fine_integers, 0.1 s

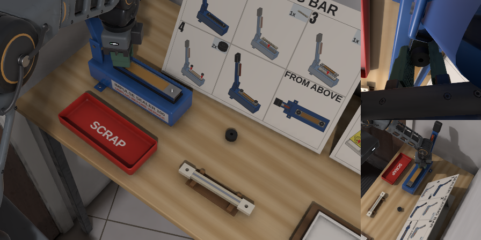R 552 161 94, 0 0 -100, 84 55 0, 24. Camera 107 -375 815, 45 37 -81, 65 -76 2
55236,16147,9420,14976,27616,77,2386

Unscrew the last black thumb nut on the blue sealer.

55087,16128,9507,10731,29534,74,3886
